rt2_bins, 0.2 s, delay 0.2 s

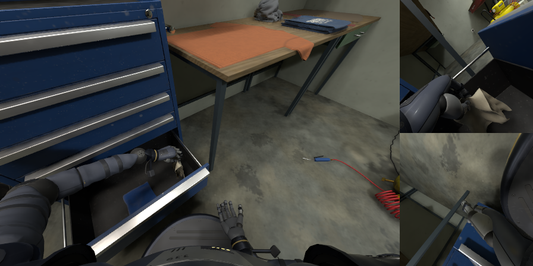R 291 -125 390, 94 21 29, 29 0 -96, 0, tips 64 96 80, 24 80 104, 4 85 111, -13 77 104, -32 99 105. L 515 135 326, 15 -27 -95, -45 84 -31, 5, tips 14 -45 122, 21 -57 126, 4 -72 125, -12 -74 122, -27 -77 109. Base. Head 0 49. Camera 128 0 1008, 66 0 -75, 0 -100 0

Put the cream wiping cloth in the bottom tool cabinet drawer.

0 128 128 128 128 128 128 255 128 128 128 128 128 128 128 128 128 128 128 128 128 128 128 131 126 123 127 127 128 255 128 128 128 128 128 128 128 128 128 128 128 128 128 128 128 128 128 128 128 128
